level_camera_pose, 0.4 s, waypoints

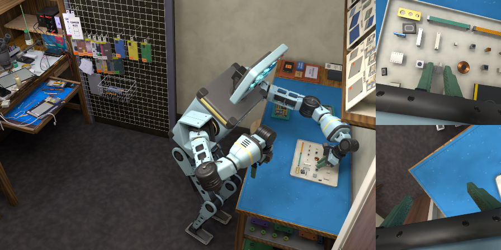R 338 1273 1188, 0 100 0, 61 0 79, 110. L 714 1455 1385, -46 86 20, 39 0 92, 22. Base. Camera 2329, 0 65 76, 100 0 0
R585818547500600500561500579110 L678864596454586520539500592022 B500500500

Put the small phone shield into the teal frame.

hold
